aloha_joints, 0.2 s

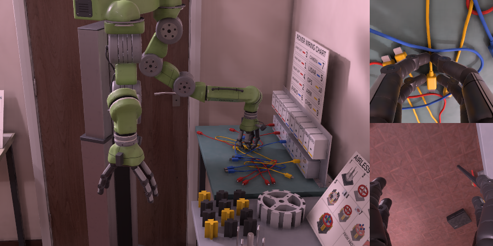R joints 63 5 75 39 105 165 38, 297 -617 265, 0 0 -100, 100 7 0, 126, tips 18 -74 147, 18 74 147, -18 74 147, -18 -74 147. L joints 22 -28 73 42 33 -106 72, 419 337 20, -1 1 -100, -49 -87 0, 0, tips 18 4 147, 18 -9 147, -18 -15 147, -18 16 147. Torso joints 822. Base. Camera 847 -1629 918, -33 87 -37, 93 36 1
[0.386, -0.488, 1.268, 0.735, 0.571, -1.841, 1.258, 0.00, 0.018, 0.004, 0.147, 0.018, -0.009, 0.147, -0.018, -0.015, 0.147, -0.018, 0.016, 0.147, 1.097, 0.082, 1.303, 0.679, 1.828, 2.880, 0.661, 1.00, 0.018, -0.074, 0.147, 0.018, 0.074, 0.147, -0.018, 0.074, 0.147, -0.018, -0.074, 0.147, 0.822, 0.000, 0.000, 0.000]

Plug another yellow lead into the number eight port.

[0.372, -0.486, 1.296, 0.729, 0.587, -1.874, 1.286, 0.00, 0.018, 0.001, 0.147, 0.018, -0.002, 0.146, -0.018, -0.014, 0.147, -0.018, 0.016, 0.146, 1.097, 0.082, 1.302, 0.679, 1.829, 2.880, 0.661, 1.00, 0.018, -0.074, 0.147, 0.018, 0.074, 0.147, -0.018, 0.074, 0.147, -0.018, -0.074, 0.147, 0.822, 0.000, 0.000, 0.000]
